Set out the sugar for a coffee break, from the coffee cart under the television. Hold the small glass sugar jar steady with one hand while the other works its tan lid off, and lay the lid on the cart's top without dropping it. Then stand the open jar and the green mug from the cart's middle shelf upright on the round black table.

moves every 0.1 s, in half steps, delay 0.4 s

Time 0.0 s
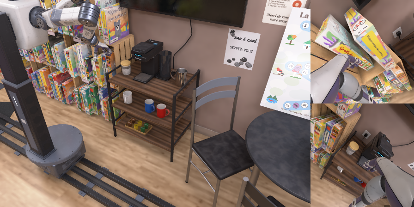C536 R405696660500600500553500585096t515488623i521606624m504606625r487607622l472604602e417598577 L371664766500600500447500415096t515512623i521394624m504394625r487393622l472396602e283654747

hold
L490506487e487500507
L474516467500502500500e464498517
L458530444500504500500e446500524
L444538426500508500500e442516514
L437544416499508501500e445534500
L434544411499508501500e449544490
L436544409499508501500e452544487
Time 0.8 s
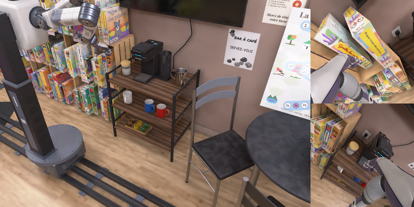C536 R405696660500600500553500585096t515488623i521606624m504606625r487607622l472604602e417598577 L367667761500600501446501416096t515512623i521394624m504394625r487393622l472396602e278653749

L436546409499510501500e455544485
L436546409499510501500e458542482
L436546406500510500500e458542479
L436546406500512500500e460540478
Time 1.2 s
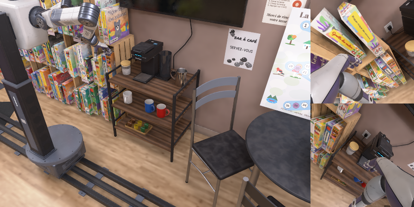C536 R405696660500600500553500585096t515488623i521606624m504606625r487607622l472604602e417598577 L355675744500600501442501419096t515512623i521394624m504394625r487393622l472396602e268661749

L437546408499514501500e458538476
L440542416499516501500e461532479
L445536422499518501500e462524481
L459526442499520501500e469514491
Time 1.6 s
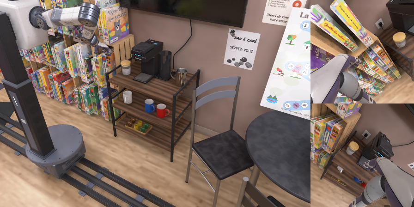C536 R405696660500600500553500585096t515488623i521606624m504606625r487607622l472604602e417598577 L342684726501600501436501423096t515512623i521394624m504394625r487393622l472396602e259669745

L478512463499520501500
L499498490499518501500
L517484509500518500500
L519484517500512500500
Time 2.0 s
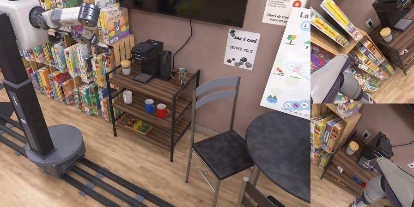C536 R405696660500600500553500585096t515488623i521606624m504606625r487607622l472604602e417598577 L332691711500600500428501431096t515512623i521394624m504394625r487393622l472396602e252674741

hold
hold
hold
B500499500
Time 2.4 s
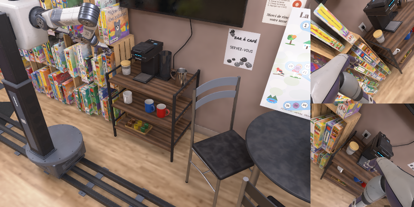C536 R405696660500600500553500585096t515488623i521606624m504606625r487607622l472604602e417598577 L333689711500600500420500440096t515512623i521394624m504394625r487393622l472396602e251672743

L501500501 B500492498
B500480494
B500466489
B500454486
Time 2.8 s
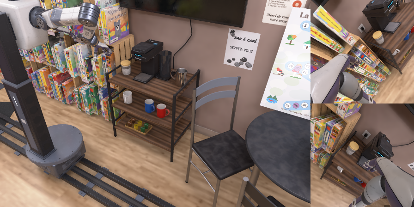C536 R405696660500600500553500585096t515488623i521606624m504606625r487607622l472604602e417598577 L333689712500600500420500440096t515512623i521394624m504394625r487393622l472396602e251671743

B501443483
B502437482
B503435481
L500500500 B504437481
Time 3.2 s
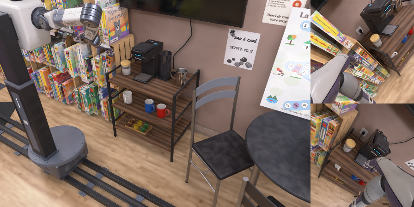C536 R416696651500600500555500584096t515488623i521606624m504606625r487607622l472604602e426598567 L346689704500600500419500442096t515512623i521394624m504394625r487393622l472396602e265671738

B504441482
B504447483
B504456486
B503469490
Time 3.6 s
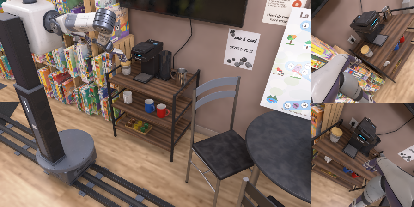C536 R443697628500600500560500580096t515488623i521606624m504606625r487607622l472604602e445598546 L376689685500600500415500447096t515512623i521394624m504394625r487393622l472396602e294671726

B502482495
hold
hold
hold
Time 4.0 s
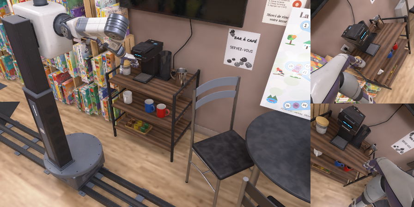C536 R458697614499600500563500578096t515488623i521606624m504606625r487607622l472604602e458598531 L393689674500600500414500450096t515512623i521394624m504394625r487393622l472396602e315671716

hold
hold
hold
hold
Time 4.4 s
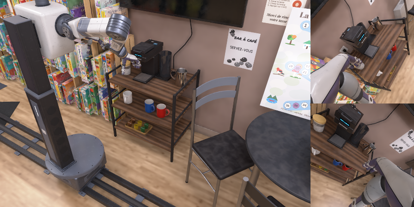C536 R458696614500600500563500578096t515488623i521606624m504606625r487607622l472604602e459598530 L393689675500600500413500450096t515512623i521394624m504394625r487393622l472396602e316671716

hold
hold
R500504500 L500504500
R501512499e500512500 L501512499e500512500
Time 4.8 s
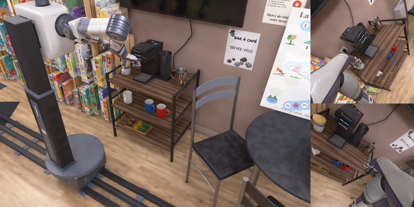C536 R458696614500600500563500578096t515488623i521606624m504606625r487607622l472604602e459598530 L394689674500600500413500450096t515512623i521394624m504394625r487393622l472396602e316671716

R501524499e500522500 L500524500e500524500
R500534500e500532500 L500534500e503536500
R499540501e500542500 L500540500e500542500
R499550501e501552499 L500550500e497546500
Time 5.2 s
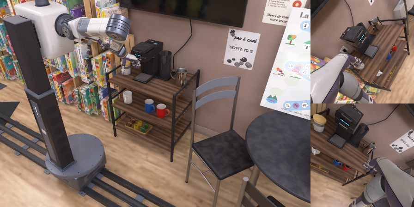C536 R458697614500600500563500578096t515488623i521606624m504606625r487607622l472604602e460599530 L394690674500600500413500450096t515512623i521394624m504394625r487393622l472396602e316672716

R500556500e503558500 L500556500e494550500
R501556499e503556500 L500554500e496550498
R501550499e500550500 L500550500e499548499
R500544500e500544500 L500546500e500546500
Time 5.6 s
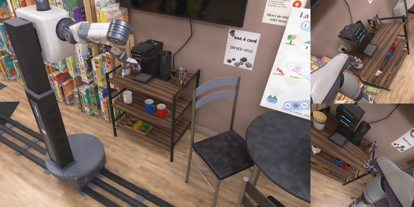C536 R458705614500600500563500578096t515488623i521606624m504606625r487607622l472604602e460607530 L394698674500600500413500450096t515512623i521394624m504394625r487393622l472396602e316680716

R500544500e500546500 L500546500e500546500
R500548500e500548500 L500548500e500546500
R500548500e500546500 L500546500e500546500
R500548500e500548500 L500546500e500546500
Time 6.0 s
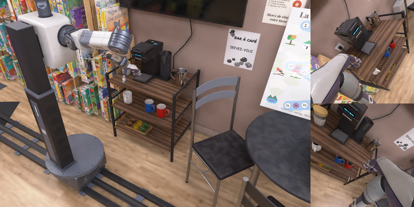C536 R458715614500600500563500578096t515488623i521606624m504606625r487607622l472604602e460617530 L394708674500600500413500450096t515512623i521394624m504394625r487393622l472396602e315689715

R500544500e500544500 L500544500e500546500
R500544500e500544500 L500544500e500546500
R500542500e500540500 L500542500e501544501
R500546500e500546500 L500546500e500546500
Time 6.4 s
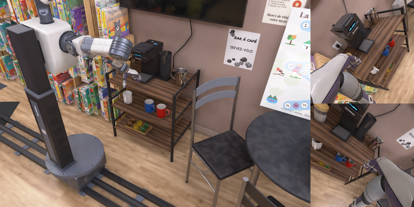C536 R458724614500600500563500578096t515488623i521606624m504606625r487607622l472604602e460626530 L394717674500600500413500450096t515512623i521394624m504394625r487393622l472396602e315698715

R500546500e500546500 L500546500e500546500
R500546500e500548500 L500546500e500546500
R500546500e500546500 L500546500e500546500
R500544500e500544500 L500544500e501546501
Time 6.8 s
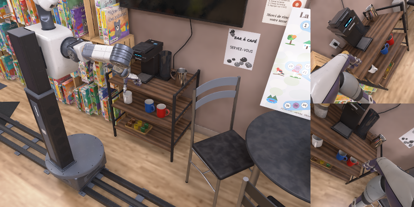C536 R458733614500600500563500578096t515488623i521606624m504606625r487607622l472604602e460635530 L394726674500600500413500450096t515512623i521394624m504394625r487393622l472396602e315707715

R500546500e500546500 L500546500e500546500
R500546500e500546500 L500546500e500546500
R500546500e500546500 L500546500e500546500
R500546500e500546500 L500546500e500546500
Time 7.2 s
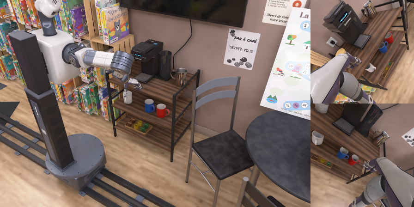C536 R458742614500600500563500578096t515488623i521606624m504606625r487607622l472604602e460644530 L394735674500600500413500450096t515512623i521394624m504394625r487393622l472396602e315715715

R500546500e500544500 L500544500e500546500
R500544500e500544500 L500544500e500546500
R500542500e500542500 L500542500e501544501
R500536500e497536500 L500538500e504542502
